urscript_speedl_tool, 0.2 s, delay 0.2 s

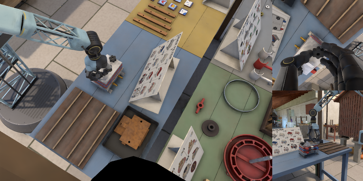R -176 1071 586, 0 100 0, -99 0 -13, 32, tips 0 -26 175, 30 20 177, 0 28 179, -30 21 177. Base. Camera 1222, 3 91 41, 100 -3 0

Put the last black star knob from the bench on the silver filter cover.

speedl(in_tool([0.000, 0.000, 0.005, 0.00, 0.00, 0.00]), a=5)
rq_move(227)
set_thumb([0.000, 0.000, 0.000])
set_index([0.000, 0.000, 0.000])
set_middle([0.000, -0.006, -0.004])
set_ring([0.000, -0.005, 0.000])
set_base([0.000, 0.000, 0.00])
